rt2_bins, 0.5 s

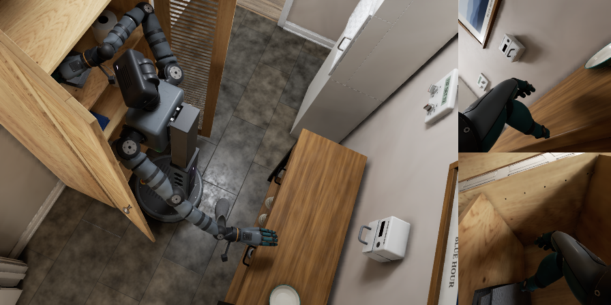R 413 52 1218, 68 16 -71, 20 90 40, 88, tips 15 -5 124, 21 99 126, 4 98 125, -12 99 122, -28 99 105. L -604 218 881, -66 -31 -68, 68 12 -72, 88, tips 15 4 125, 21 -99 126, 4 -98 125, -12 -99 122, -28 -99 105. Camera -346 549 2402, 4 -39 -92, -91 -39 13

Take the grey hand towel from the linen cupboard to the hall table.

0 131 118 122 131 155 106 19 128 128 128 128 128 128 128 128 128 128 128 128 128 128 128 128 128 128 128 128 128 22 128 128 128 128 128 128 128 128 128 128 128 128 128 128 128
